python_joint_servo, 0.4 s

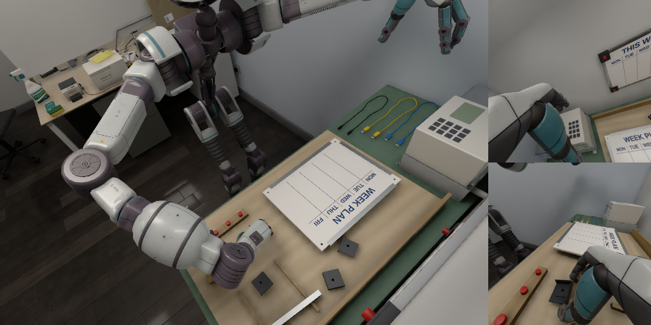R joints 110 53 -108 81 136 -76 -69, 643 -299 51, -41 -1 -91, -2 100 0, 40, tips 21 17 153, 21 99 154, 8 55 93. L joints 126 49 -66 104 70 -105 62, 720 244 520, 0 0 -100, -97 -26 0, 119, tips 22 14 152, 30 -130 154, 6 -130 154. Torso joints 471. Base. Camera 1022 -424 891, -59 27 -76, 59 79 -18
right.servo_j([1.924, 0.925, -1.887, 1.412, 2.371, -1.330, -1.206])
right.gripper.move(0.040)
right.move_thumb(0.021, 0.017, 0.153)
right.move_index(0.021, 0.099, 0.154)
right.move_middle(0.008, 0.055, 0.093)
left.servo_j([2.192, 0.860, -1.153, 1.823, 1.223, -1.835, 1.078])
left.gripper.move(0.119)
left.move_thumb(0.022, 0.014, 0.152)
left.move_index(0.030, -0.130, 0.154)
left.move_middle(0.006, -0.130, 0.154)
torso.move(0.471)
base.move(0.000, 0.000, 0.000)

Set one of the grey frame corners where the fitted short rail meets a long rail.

right.servo_j([1.924, 0.925, -1.887, 1.413, 2.370, -1.329, -1.205])
right.gripper.move(0.031)
right.move_thumb(0.021, 0.023, 0.153)
right.move_index(0.021, 0.094, 0.154)
